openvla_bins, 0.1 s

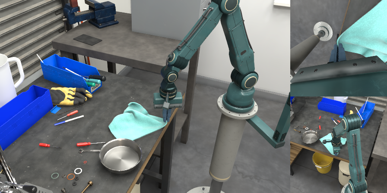R 89 93 1152, -1 81 59, -100 4 -7, 3. Camera 1675, 0 -81 -59

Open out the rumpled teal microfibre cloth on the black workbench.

135 121 138 128 118 122 0
